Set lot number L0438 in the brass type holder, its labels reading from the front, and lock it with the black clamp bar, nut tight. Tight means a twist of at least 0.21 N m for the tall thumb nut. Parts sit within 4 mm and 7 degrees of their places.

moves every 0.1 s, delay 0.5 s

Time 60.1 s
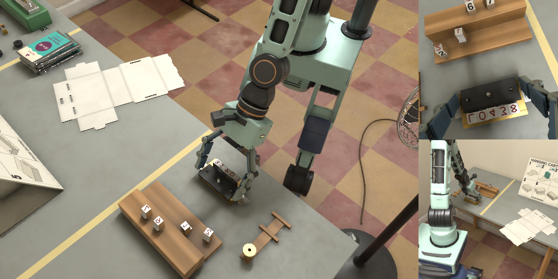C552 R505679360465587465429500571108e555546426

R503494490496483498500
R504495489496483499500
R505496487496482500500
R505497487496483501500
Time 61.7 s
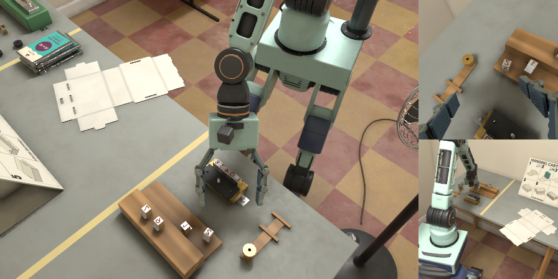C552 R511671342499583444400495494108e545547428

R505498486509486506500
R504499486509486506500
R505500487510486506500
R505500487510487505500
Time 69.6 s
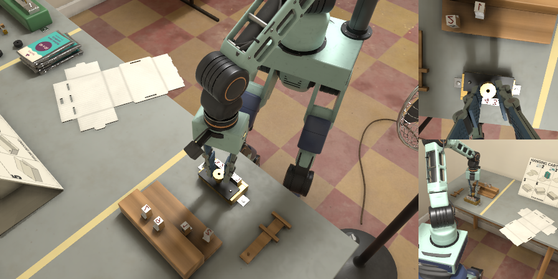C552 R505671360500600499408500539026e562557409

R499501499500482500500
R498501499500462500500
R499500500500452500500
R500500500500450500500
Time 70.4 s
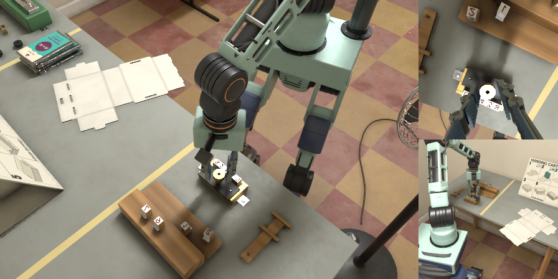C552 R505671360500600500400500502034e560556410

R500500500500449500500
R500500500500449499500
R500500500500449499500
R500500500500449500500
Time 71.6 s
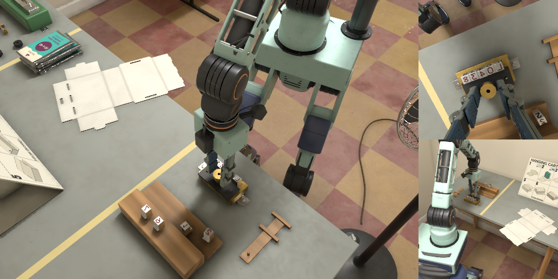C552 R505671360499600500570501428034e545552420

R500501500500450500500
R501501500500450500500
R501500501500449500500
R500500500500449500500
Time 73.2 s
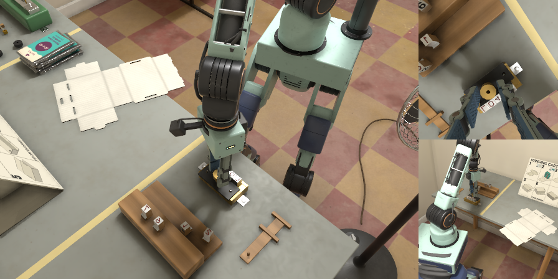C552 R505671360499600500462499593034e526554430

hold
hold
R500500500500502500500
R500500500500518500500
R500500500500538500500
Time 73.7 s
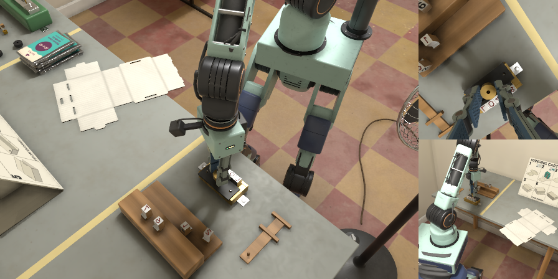C552 R505671360499600500462499593027e526554430

R500500500500548501500
R500500500500550501500
R500500500500551500500
R500500500500551500500
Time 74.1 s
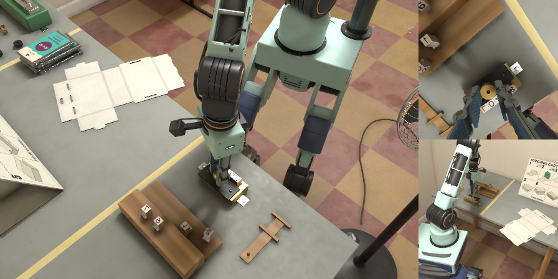C552 R505671360499600500463499593026e526554430

R500500499500551500500
R499500499500552500500
R499500499500551500500
R499500499500550501500
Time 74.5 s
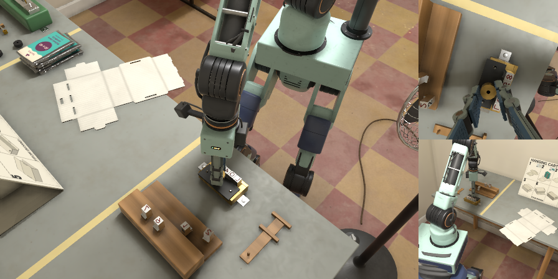C552 R505671360498600500529500596026e531553427

R499500499500551501500
R499500499500552500500
R499500499500551500500
R499500500500551501500
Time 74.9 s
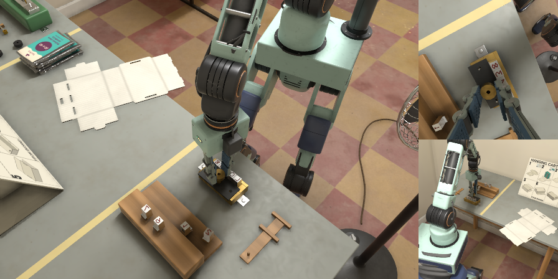C552 R505671360499600500588501547026e536552424

R499500500500550501500
R499500500500551501500
R499500500500552501500
R499500500500552501500
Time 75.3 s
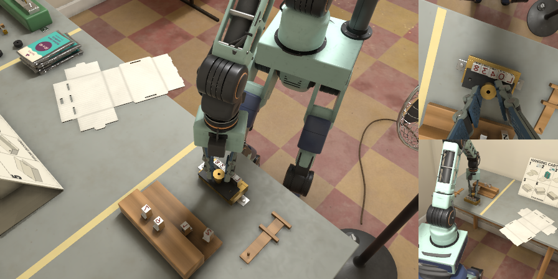C552 R505671360499600500596501471026e541552422

R499500500500551501500
R499500500500550500500
R499500500500551500500
R499500500501551501500
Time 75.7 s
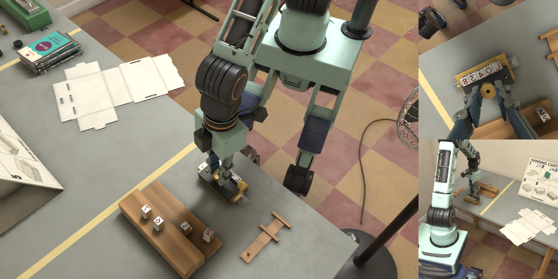C552 R505671360499600500548500412025e546552419

R499500500501550501500
R499500500500551500500
R499500500500551500500
R499500500500551501500
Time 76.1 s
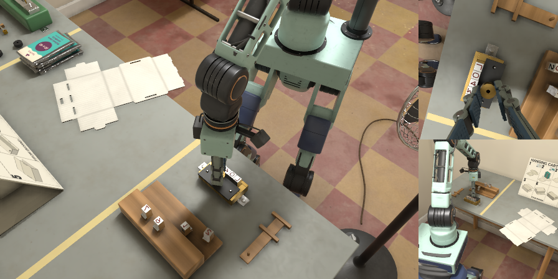C552 R505671360500600500471500404025e550553416

R499500500500551501500
R499500499500550501500
R499500499500534501500
hold
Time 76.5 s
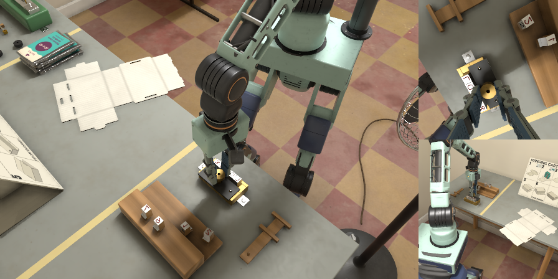C552 R505671360500600500412500453025e556554413

hold
R500500500500500500500
hold
hold
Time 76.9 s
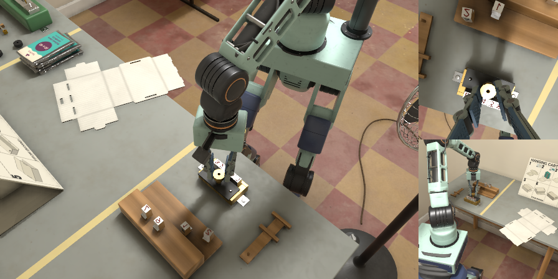C552 R505671360500600500402500518025e561556409

hold
R500500500500499500514
R500500500500499500509
R500500500500500500500
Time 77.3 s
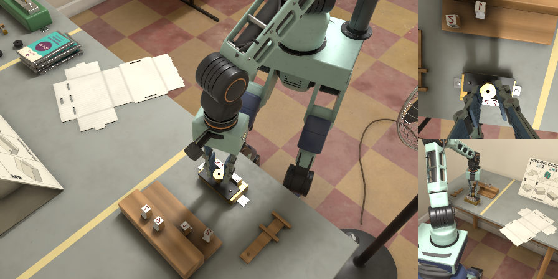C552 R505671360500600499408501539025e562557409

hold
hold
R500500500501486500500
R499500500501465500500
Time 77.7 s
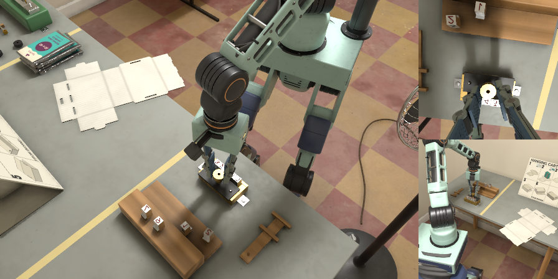C552 R505671360500600499408500539031e562557409

R499500500500452500500
R500500500500449500500
R500500500500449500500
R500500500500449500500
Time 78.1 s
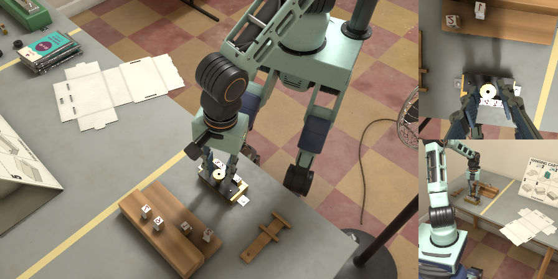C552 R505671360500600500407500536034e562557409

R500499500500449499500
R500499500500449499500
R499500500500449500500
R500501500500449500500
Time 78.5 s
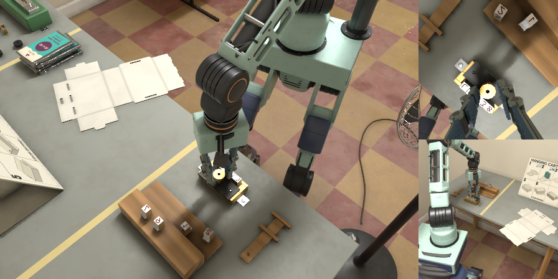C552 R505671360499600500406500466034e557555411

R500500500500449499500
R500500500500449499500
R500500500500449500500
R501500500500450500500
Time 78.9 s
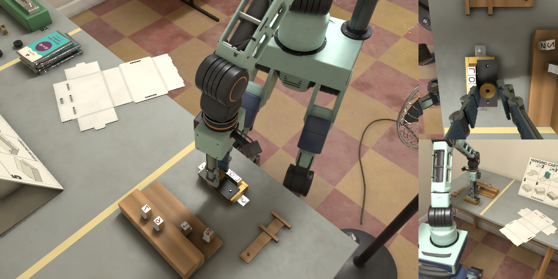C552 R505671360499600500449500414034e552553415

R500500500500449500500
R499500500500448500500
R500500500500449500500
R500500500501449500500
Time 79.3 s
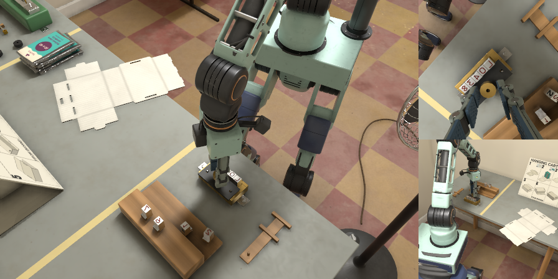C552 R505671360499600500534501406034e547553418

R500500500501449500500
R500500500500449499500
R500500500500449499500
R500500500500449500500
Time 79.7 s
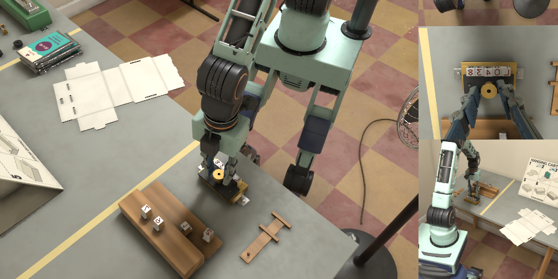C552 R505671360498600500591502458034e542552421

R500500500500449500500
R500500501500450500500
R500500500500463500500
R500501500500484500500
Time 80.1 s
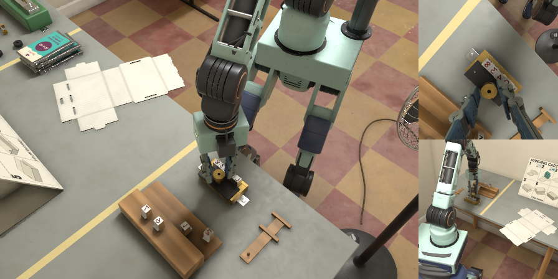C552 R505671360498600500597501525034e537552424

R500500500500497500500
R500500500
R500500500500500500466
hold
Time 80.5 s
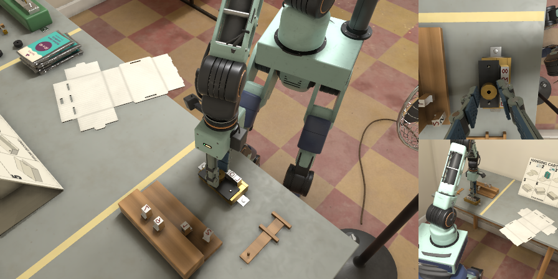C552 R504671360498600500545501589034e533553427

hold
hold
hold
hold
hold
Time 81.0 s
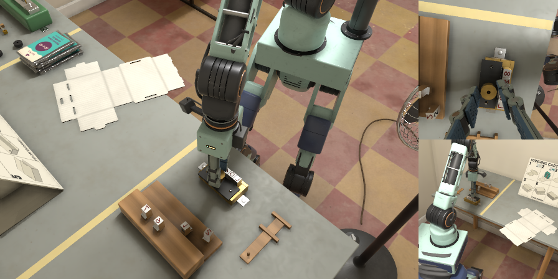C552 R504671360498600500538500593034e531553427

R500500499500514500500
R500500499500535500500
R500500499500547500500
R500500499500551500500
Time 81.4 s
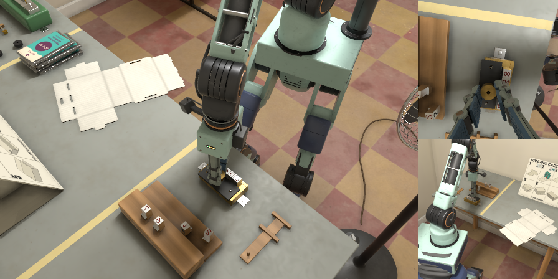C552 R505672360498600500538500593025e531553427

R500500499500552500500
R500500499500552500500
R499500499500552500500
R499500499500552501500
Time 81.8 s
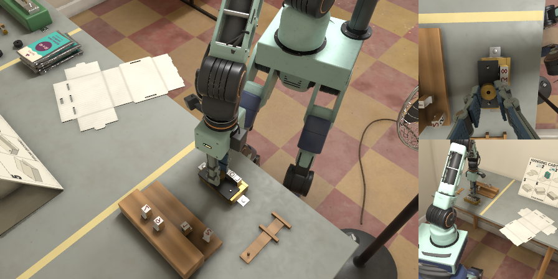C552 R505671360498600501560501580025e533553426

R499500499500552501500
R498499499500551501500
R498499499500552501500
R498499499500552501500
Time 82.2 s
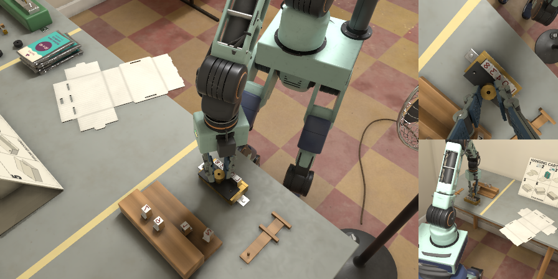C552 R505671360499600501599501515025e538552423

R498499499500551501500
R498499499500552501500
R498499500500551501500
R497499500500551501500
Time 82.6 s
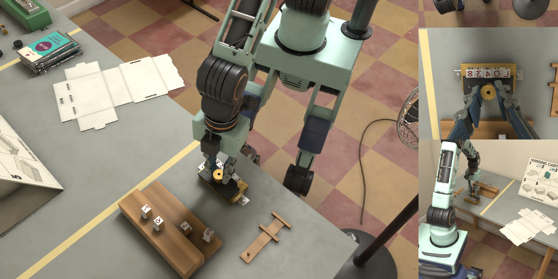C552 R505671360499600501581501441025e543552420

R497499500500552501500
R497499500501553501500
R498499501501551501500
R498499501501551501500
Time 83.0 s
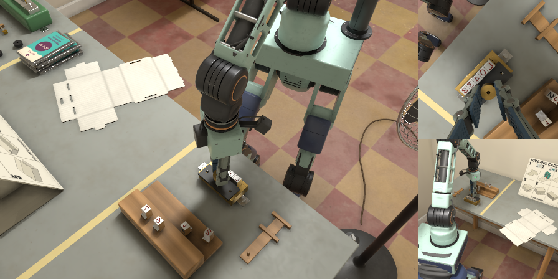C552 R505671360500600500515500401025e547553418

R498499501501552501500
R498499501501552501500
R498499501500552501500
R499499501500552501500
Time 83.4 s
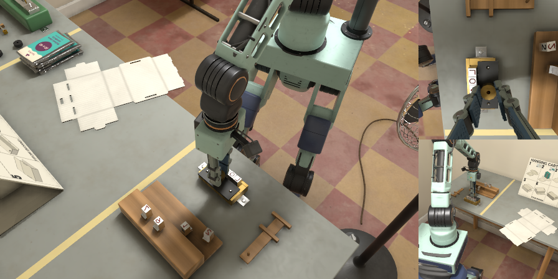C552 R505671360500600500441500419025e552554415

R499499501501538501500
R499499501501516501500
hold
hold
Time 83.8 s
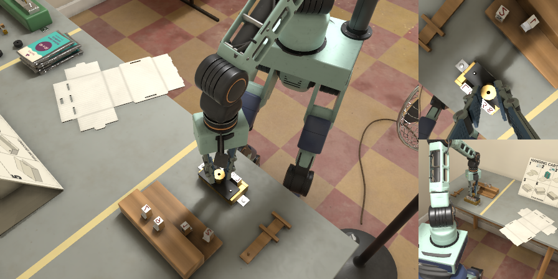C552 R505671360500600500403500475025e558555411

R499499501500500501514
R499499501500500501509
hold
hold
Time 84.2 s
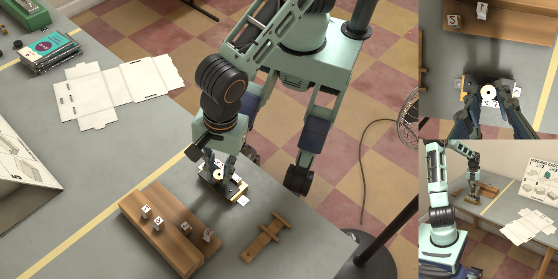C552 R505671360500600499407501537025e562557409

R501500500501495500500
R501500500501476500500
R500501500500458499500
R499500500500451499500
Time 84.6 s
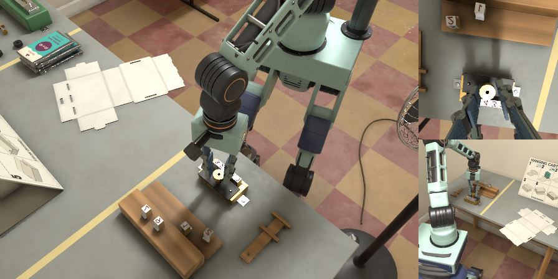C552 R505671360500600499408500538034e562557409

R500499500500449500500
R501500500500449500500
R500500501500449500500
R499500500500448500500
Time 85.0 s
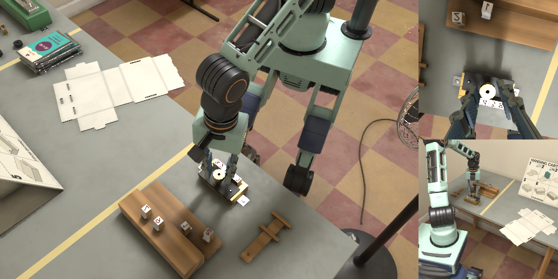C552 R505671360499600500403499522034e561556409

R500500500500449499500
R500500500500449499500
R500500500500450500500
R500500500500450500500
